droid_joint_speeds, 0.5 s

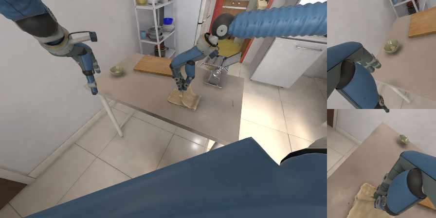R joints 124 64 55 118 -82 -48 4, 583 -301 101, -6 -6 -100, 70 70 -9, 0, tips 27 58 199, 38 79 199, 7 78 199, -22 81 194. L joints 154 -16 4 110 30 -7 -14, 697 135 167, 0 0 -100, -100 0 0, 154, tips 26 17 196, 37 -167 198, 7 -168 200, -22 -169 194. Torso joints 100. Camera 93 -29 522, 63 -21 -75, -32 -95 0

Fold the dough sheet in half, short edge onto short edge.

[-0.01, -0.08, 0.00, -0.05, 0.02, 0.00, 0.02, 1.00, 0.000, 0.000, 0.000, 0.000, 0.000, 0.000, 0.000, 0.000, 0.000, 0.000, 0.000, 0.000, 0.00, 0.00, 0.00, 0.00, 0.00, 0.00, 0.00, 0.00, 0.000, 0.000, 0.000, 0.000, 0.000, 0.000, 0.000, 0.000, 0.000, 0.000, 0.000, 0.000, 0.000]
